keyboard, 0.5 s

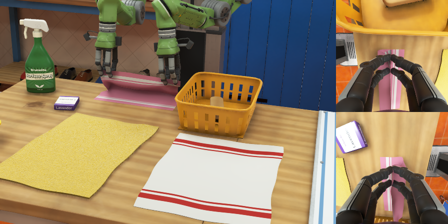R -207 596 1821, -3 99 -10, 28 10 95, 0, tips 18 -3 147, 18 7 148, -18 4 147, -18 -7 148. L 25 597 1751, 10 99 -14, -29 -10 -95, 0, tips 18 2 147, 18 -8 148, -18 -11 148, -18 4 147. Camera 685, 1 38 93, 100 -3 0

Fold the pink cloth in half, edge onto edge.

R> s1
